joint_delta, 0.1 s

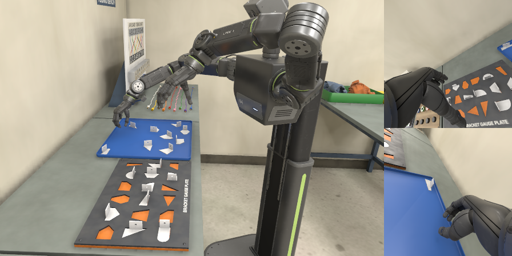R joints 88 67 -111 77 114 -32 -23, 574 -414 72, -1 7 -100, 94 34 2, 20, tips 13 23 105, 20 55 105, 5 56 105, -8 34 55, -18 32 50. L joints 142 40 -121 125 87 -67 82, 459 116 324, 0 0 -100, -100 0 0, 81, tips 13 10 103, 18 -89 104, 3 -90 105, -11 -90 102, -24 -88 86. Torso joints 759. Base. Camera 705 960 571, -32 -88 -35, -94 33 4

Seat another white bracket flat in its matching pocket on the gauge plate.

R438545576416626409235501t500500500m500500500r500500500l500500499 L498500498502496501504500 T502 B500500500
